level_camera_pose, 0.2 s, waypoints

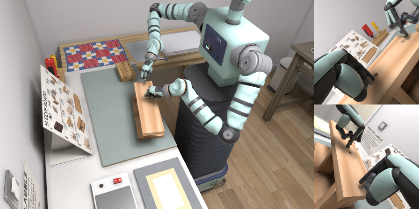R -21 851 1036, -7 94 -34, -47 -33 -82, 0, tips 18 37 68, 14 43 105, 5 36 63. L 3 853 904, -33 93 17, 92 36 -14, 0, tips 18 -37 68, 15 -39 104, 5 -37 62. Base. Camera 1867, 3 70 71, 100 -5 0
R495713509493594466453467418000t500500500i500500500m500500500 L501713476467593517592536486000t500500500i500500500m500500500 B500500500

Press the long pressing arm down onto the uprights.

R497713509493594466453467418000t500500501i501497500m500500501 L505713477467593517593535487000i500499500 B500500499
